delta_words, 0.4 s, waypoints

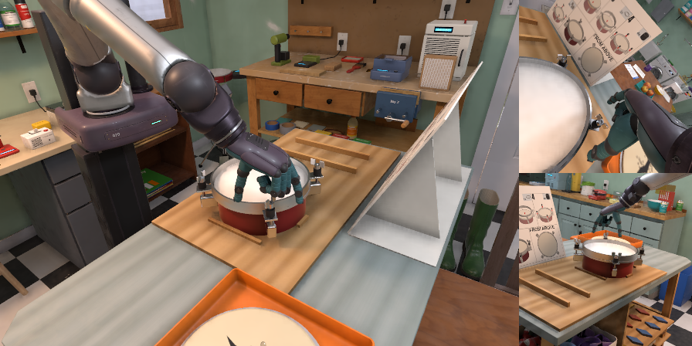R 1 347 511, -1 100 0, 99 1 -12, 69, tips 15 -10 123, 15 103 124, 6 44 74, -10 41 66, -21 39 60. Base. Camera 469, -2 50 87, 100 5 0

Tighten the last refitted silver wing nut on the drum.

R left 10 near 3 close 21t500516502i500483502m500500498r500500498l500500498 B500500500
